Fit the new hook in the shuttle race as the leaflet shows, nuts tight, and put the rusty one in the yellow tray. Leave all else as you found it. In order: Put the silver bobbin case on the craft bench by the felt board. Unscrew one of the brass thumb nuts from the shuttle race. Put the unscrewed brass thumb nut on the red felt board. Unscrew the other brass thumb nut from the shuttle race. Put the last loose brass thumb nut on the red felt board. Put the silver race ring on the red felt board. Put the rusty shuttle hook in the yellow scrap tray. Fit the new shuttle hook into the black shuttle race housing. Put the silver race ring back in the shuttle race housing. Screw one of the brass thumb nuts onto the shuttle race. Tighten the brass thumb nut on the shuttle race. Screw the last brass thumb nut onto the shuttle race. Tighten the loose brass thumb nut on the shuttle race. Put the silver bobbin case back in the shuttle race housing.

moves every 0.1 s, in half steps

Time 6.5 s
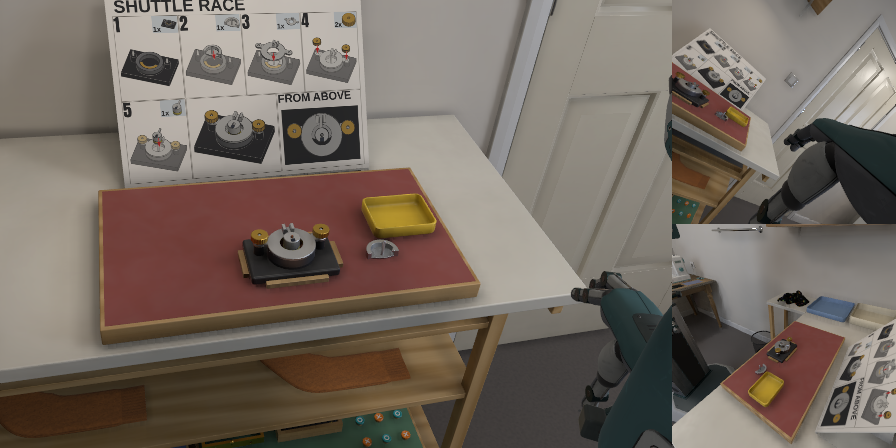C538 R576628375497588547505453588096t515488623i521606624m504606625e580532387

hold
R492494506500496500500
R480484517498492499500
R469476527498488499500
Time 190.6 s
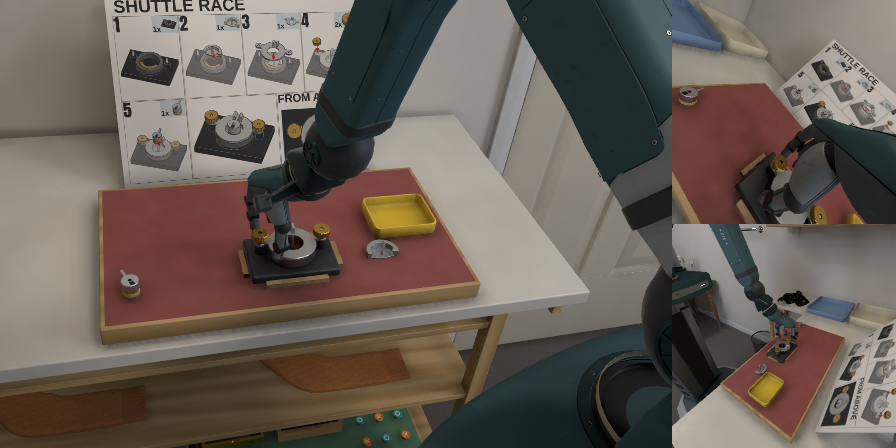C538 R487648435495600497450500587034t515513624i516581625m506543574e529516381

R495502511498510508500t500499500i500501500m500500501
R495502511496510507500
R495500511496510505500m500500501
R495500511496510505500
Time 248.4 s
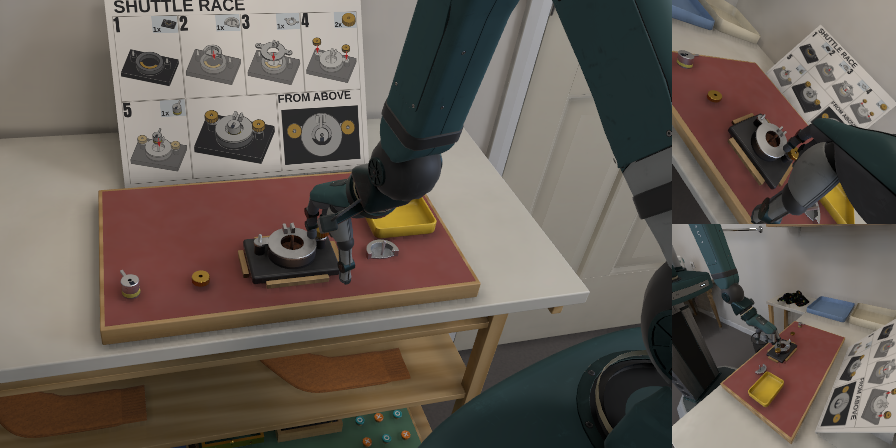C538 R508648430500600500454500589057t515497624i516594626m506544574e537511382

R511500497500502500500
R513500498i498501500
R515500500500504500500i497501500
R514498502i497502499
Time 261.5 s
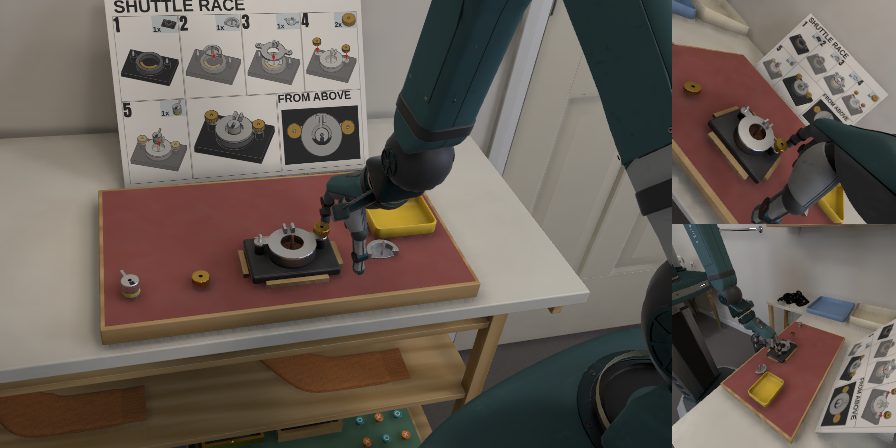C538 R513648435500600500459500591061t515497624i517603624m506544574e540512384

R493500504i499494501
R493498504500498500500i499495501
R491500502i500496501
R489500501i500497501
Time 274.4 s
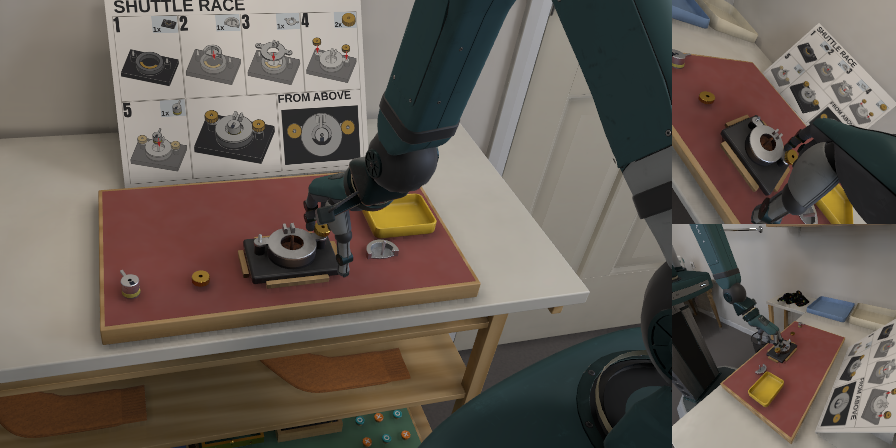C538 R508647432500600500454500589058t515497624i516596625m506544574e538512382

R503500490
R505500491
R507500492
R508500494
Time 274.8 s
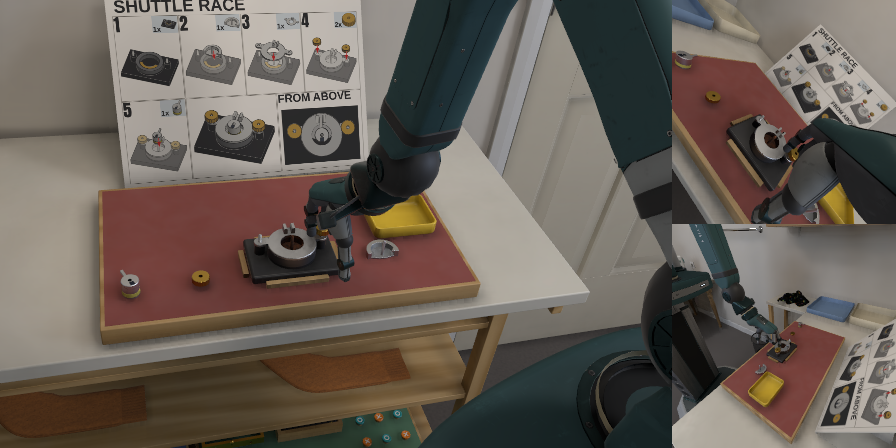C538 R508648430500600500454500589057t515497624i516593626m506544574e537511382

R508500494i498500500
R510500495
R512498495i498501500
R513498498500502500500
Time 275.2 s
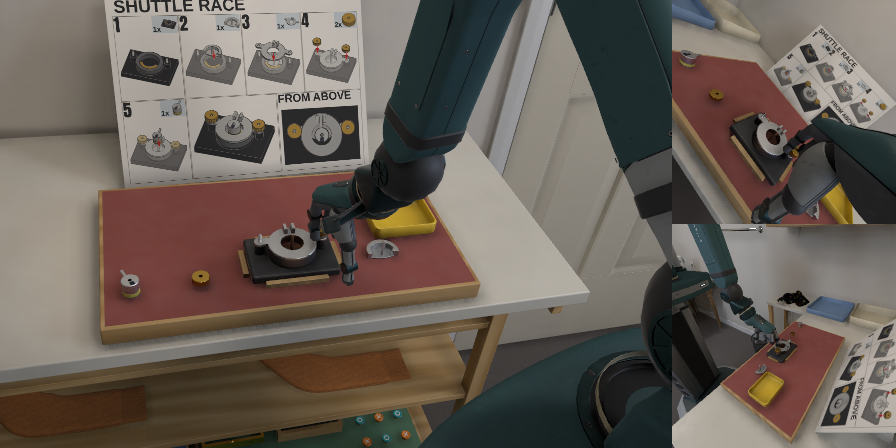C538 R509648428500600500454500589056t515497624i516592626m506544574e538511382

R512498501i498503500
R512500503499504502500i497504499
R513500504i497506499
R513500506502504501500i497507498
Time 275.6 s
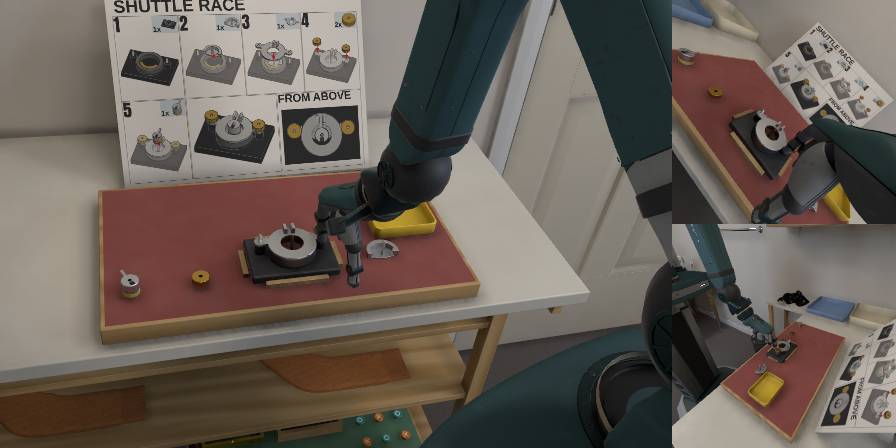C538 R511648428500600500456500590056t515497624i514592627m506544574e539510382

R512500508i498508498
R510498509500502500500i499508498
R507498510500504500500i500509498
R507498510i501510498
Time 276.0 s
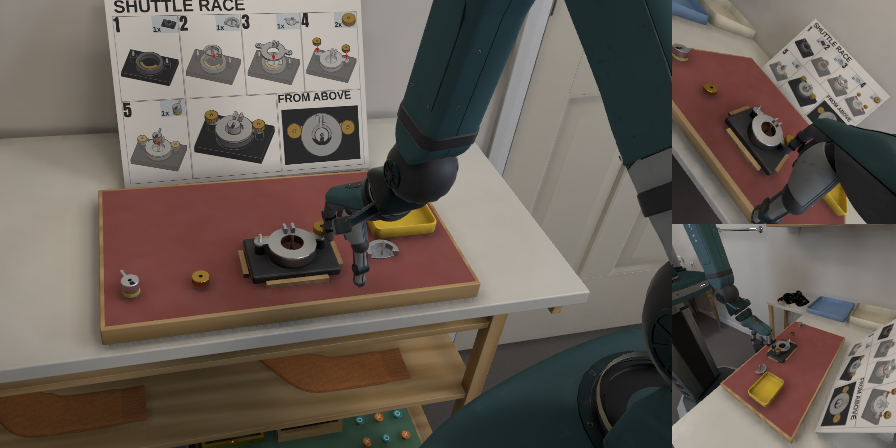C538 R513648429500600500457500590056t515497624i514592626m506544574e540510382

R505498512
R504498514500502500500i501512497
R502498513
R501498513502502501500i502512497
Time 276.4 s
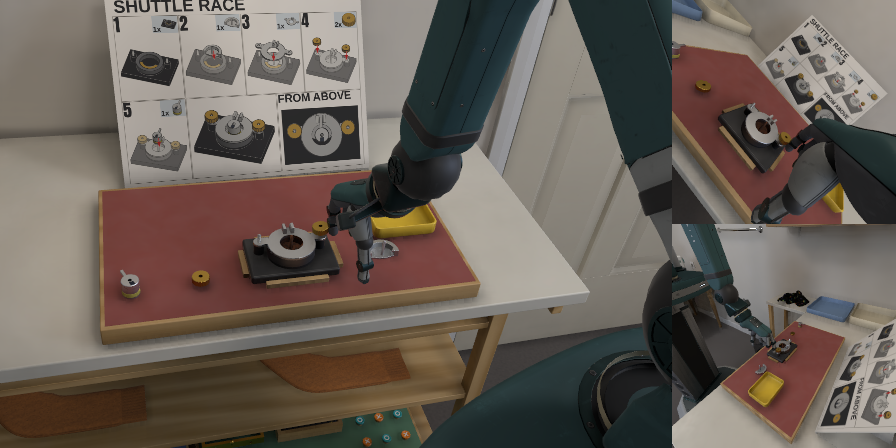C538 R515648431500600500459500591060t515497624i513599624m506544574e541511383

R497498512
R497498512
R495498511500500500500i502501500
R495500509i502498501
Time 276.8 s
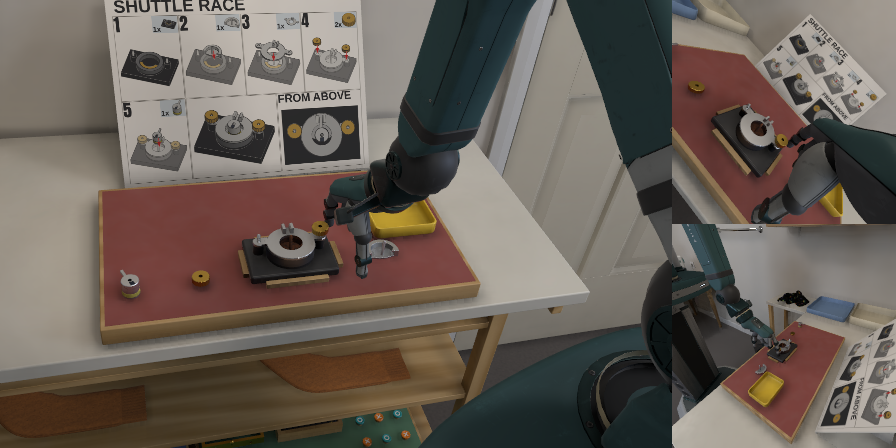C538 R514647433500600500459500591062t515497624i515604623m506544574e541511383

R495500509i502496501
R496500507i501495502
R494500507i500495501
R492500506i500495501
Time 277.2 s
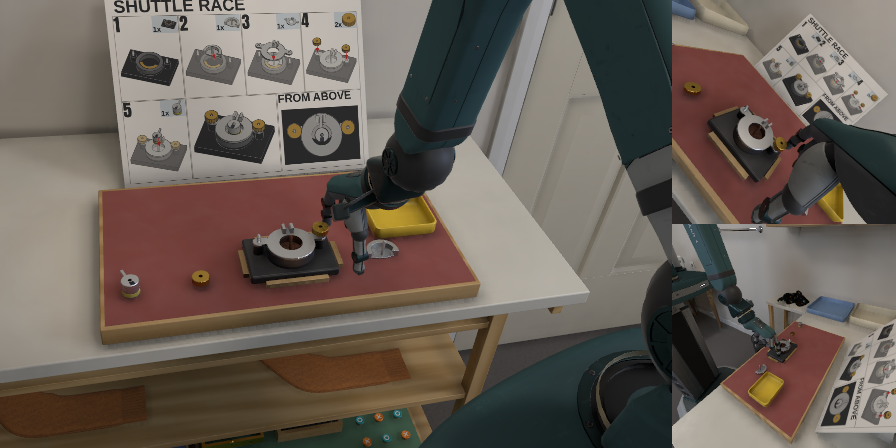C538 R513647434500600500459500591060t515497624i516600625m506544574e540511383

R492500506500498500500i500495501
R493500504i500496501
R491500504
R489498501500498500500
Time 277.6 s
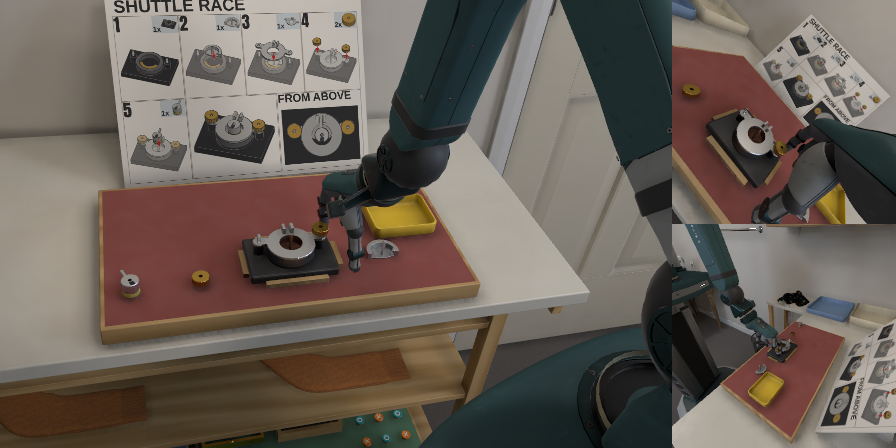C538 R512647435500600500458500591058t515497624i515596625m506544574e540512384

R490498499i500498501
R490500499500498500500
R490500497500498500500
R490500497i500497500
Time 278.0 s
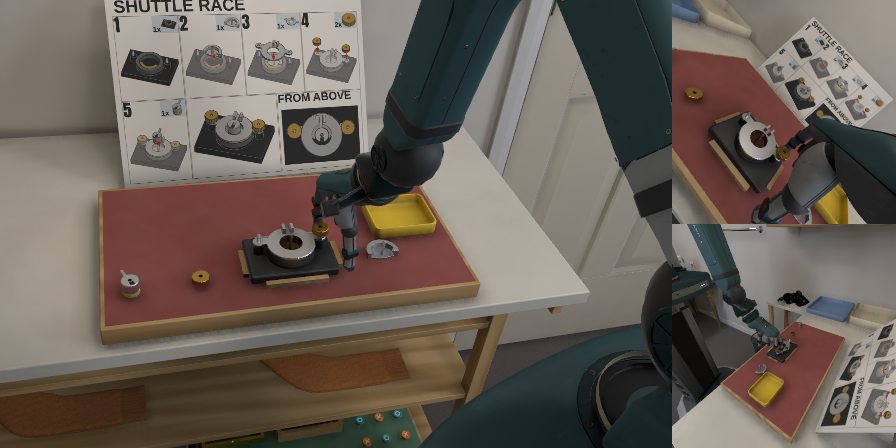C538 R510647435500600500457500590058t515497624i515597626m506544574e539512383

R490500505500498500500
R488500513
hold
R496498505i500502500
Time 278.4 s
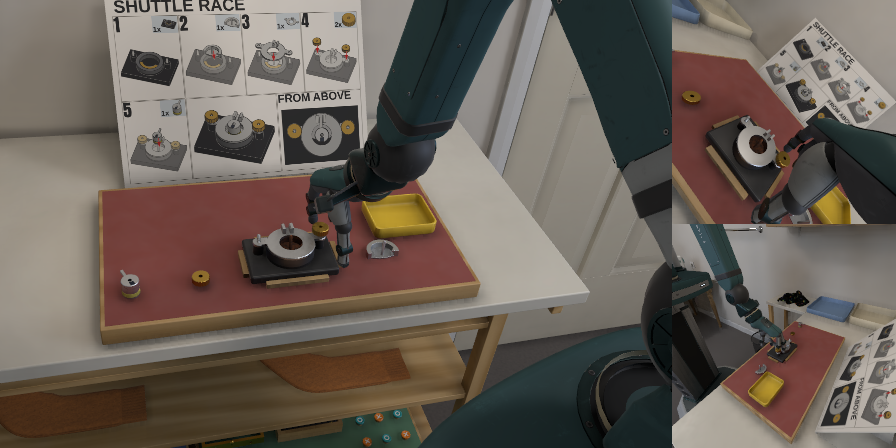C538 R508647437500600500456500590058t515497624i515595626m506544574e538513384

hold
hold
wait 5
R497502503504492495500t500505500i500496500
R496502507507484492500t500512500i500489500
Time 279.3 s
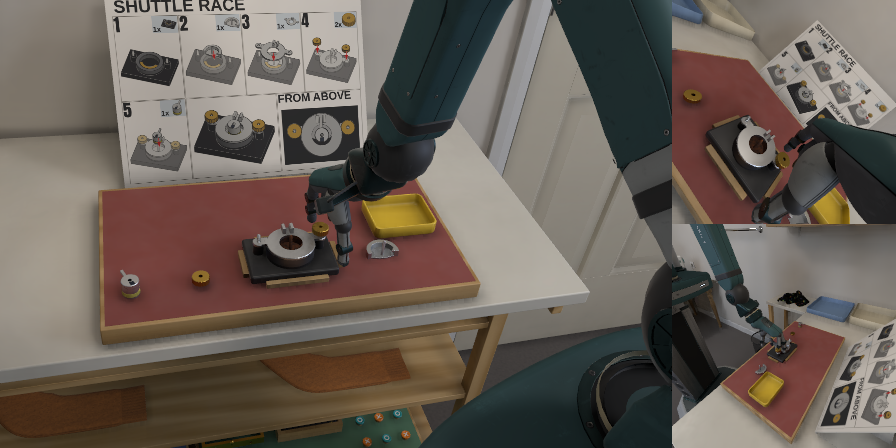C538 R508647438502600501453500588054t515499624i515594626m506544574e538513384

R494500507509482490500t500512500i500489500
R494500507509480490500t500511500i500490500
R494500507510480488500t500511500i500489500
R493502508508480488500t500503500i500497500
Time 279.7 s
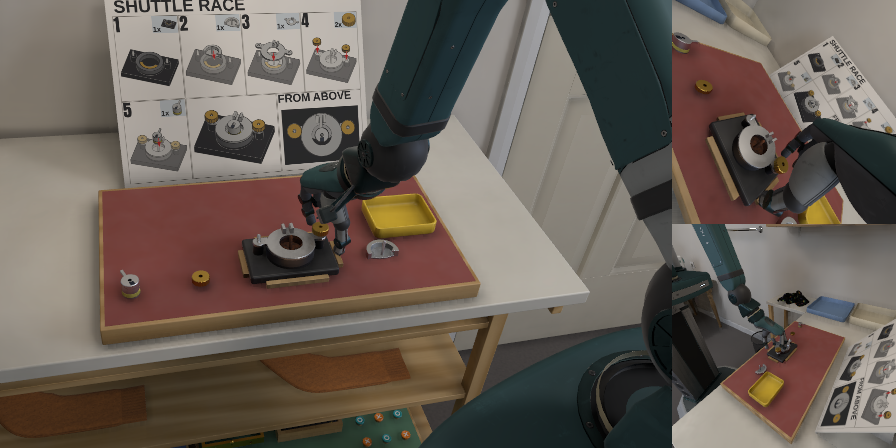C538 R507647439509599509441498581033t515513625i515580626m506544574e537514384

R496502507508482488500t500513499i501487499m500500498
R496502507510482488500t500502500i500497500m499500500
R496500507509482490500t500503500
R494500507509482490500m500500501
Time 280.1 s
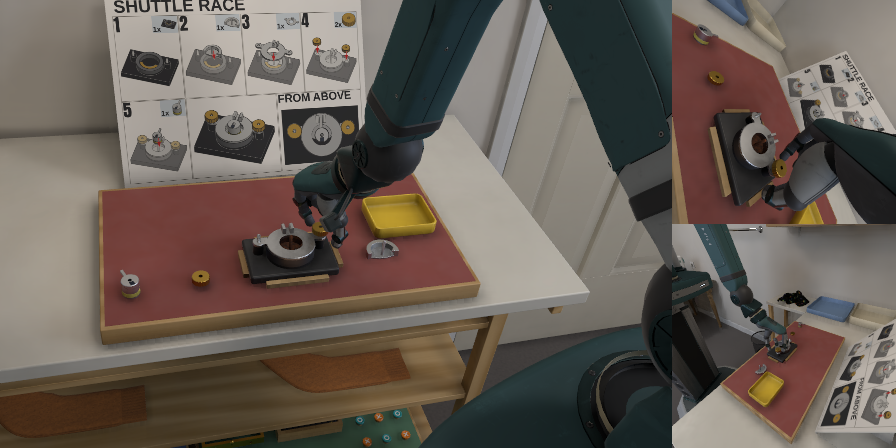C538 R506648441515597516431499572026t515518624i516575626m506544574e536515384

R494500507510482488500
R494500507510482488500
R496500505
R499500502501496496500
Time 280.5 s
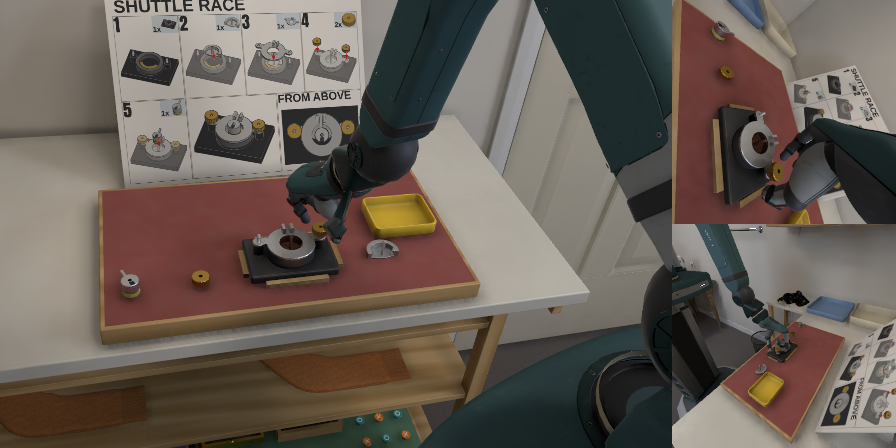C538 R505648443519595523424500565027t515518624i515576626m506544574e535515384

hold
R500500500500500500500
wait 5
R499500498
hold
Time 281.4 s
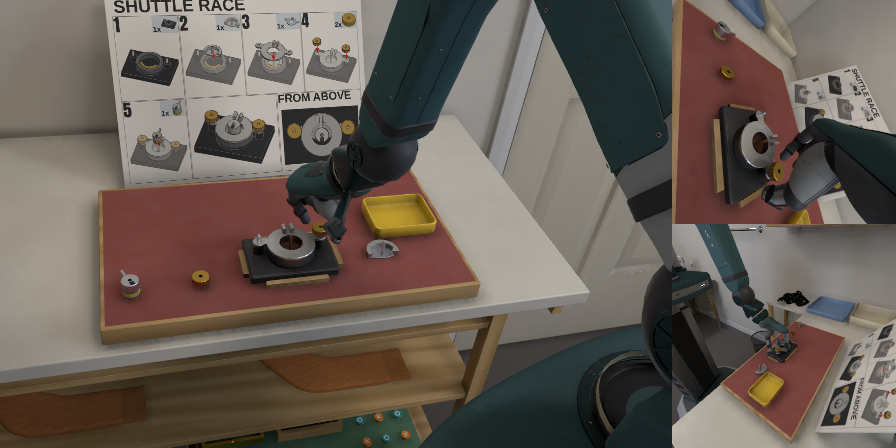C538 R505648443519595523424500565027t515518624i515576626m506544574e535515384

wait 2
Rt500505500i500494500
hold
Rt500505500i500494500
Rt500504500i500493500
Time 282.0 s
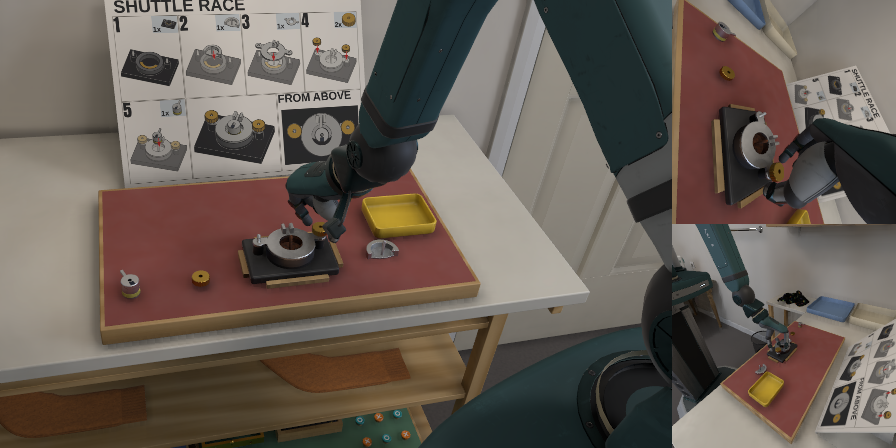C538 R505648442519595523424500565020t516523624i515570626m506544574e535515384

Rt500504500i500494500
Rt500504500i500493500
Rt499504500i500493500
Rt499505500i500493500
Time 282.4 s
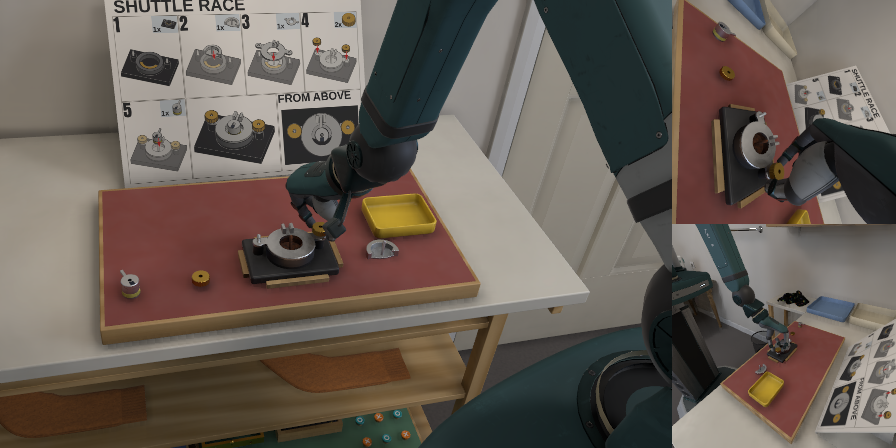C538 R505648442519595523424500565013t516526625i516564626m506544574e535515384

Rt500502500i500498499
Rt501504499i501493498
Rt501509497i502489496m500500497
Rt501512496i502486495
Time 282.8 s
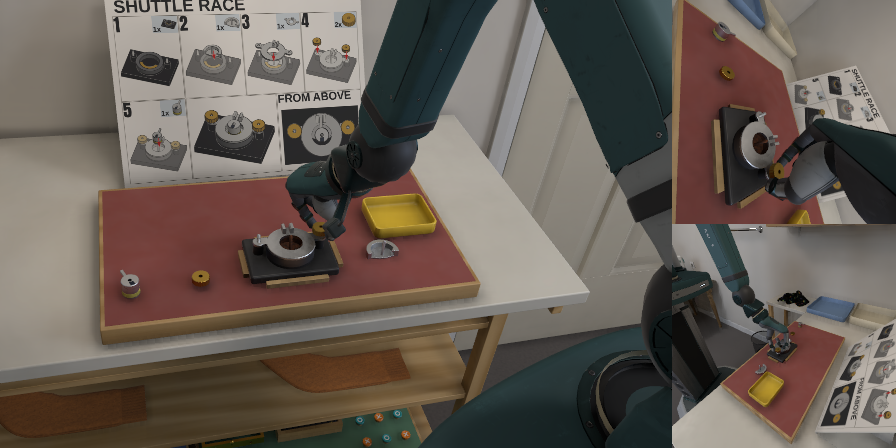C538 R505648443519595523424500565010t515528624i515562626m506544574e535515384

Rt501512497i502487496m500500497
R501498498m500500497
R501496498m500500497
R500494500m500500497
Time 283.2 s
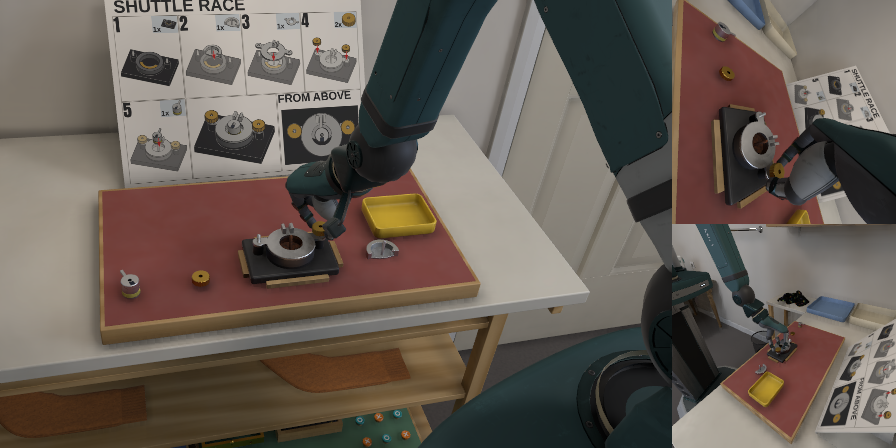C538 R505647442519595523424500565009t515529624i515562626m506544570e535515384

R500494500
Rm500500497
R500496500
hold
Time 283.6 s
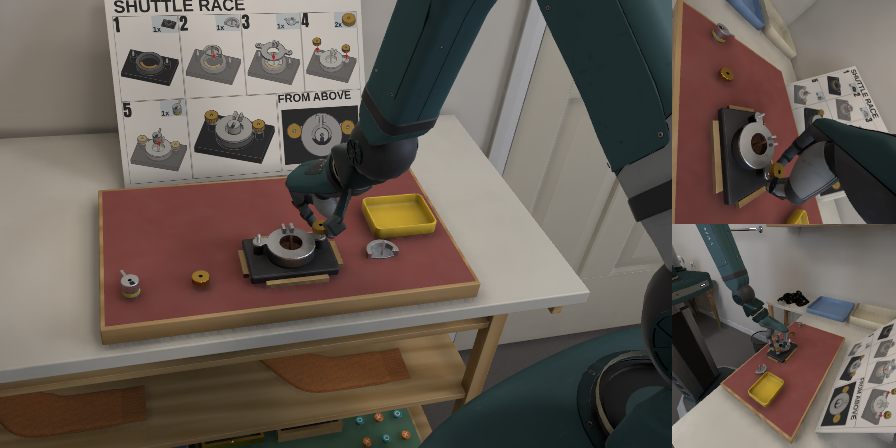C538 R505647442519595523424500565010t515528624i515561626m506544567e536514384

Rm500500497
hold
hold
Rm500501498
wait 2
